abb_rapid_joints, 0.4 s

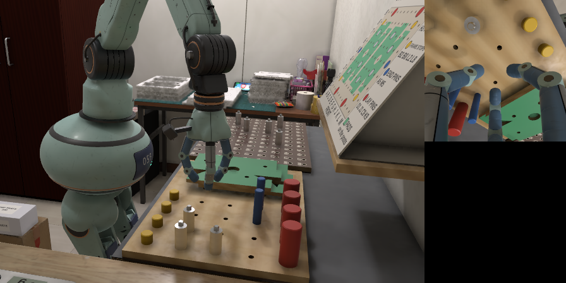R joints 43 30 104 4 43 -154, 361 -338 983, 0 0 -100, -31 95 0, 36, tips 0 -26 147, 23 13 146, -22 13 146. Torso joints 320. Base. Camera 500 -1054 1311, -17 93 -32, 98 19 3
MoveAbsJ [43.2,30.0,104.2,4.4,42.9,-154.3], vmax, fine, tool0;
g_MoveTo 36.0;
Set_thumb [0.0,-26.0,146.8];
Set_index [22.9,12.9,146.4];
Set_middle [-22.2,12.8,146.3];
Set_torso [320.2];
Set_base [0.0,0.0,0.0];

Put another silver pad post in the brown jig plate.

MoveAbsJ [49.3,34.7,97.6,4.3,44.8,-160.2], vmax, fine, tool0;
g_MoveTo 36.4;
Set_index [23.3,12.7,146.5];
Set_middle [-22.5,13.3,145.6];
